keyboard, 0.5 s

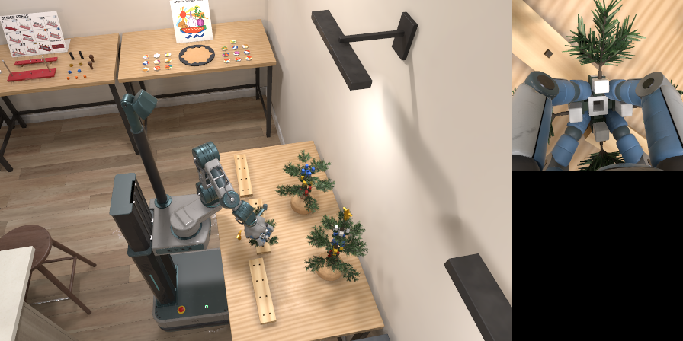R 17 1543 864, 32 95 8, 13 4 -99, 26, tips 0 -22 157, 22 0 158, 0 23 157, -24 0 158. Base. Camera 1665, -1 77 63, 100 1 0

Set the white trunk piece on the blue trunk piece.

> a12 r63 w40 x15
